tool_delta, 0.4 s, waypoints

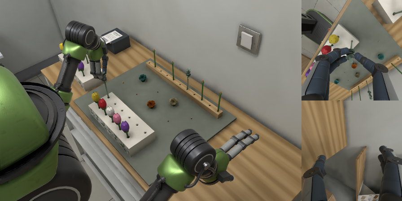R 186 675 439, 73 47 50, 34 -88 33, 126, tips 0 -75 146, 12 74 147, -12 74 147. L -252 706 879, 0 100 0, 28 0 96, 14, tips 0 14 145, 12 -15 146, -12 -18 146. Base. Camera 909, -6 70 71, 100 8 0

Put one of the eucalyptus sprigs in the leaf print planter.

R500500500i500500500m500500500 L502501539500500500487t500500500i500500500m500500500 B500500500
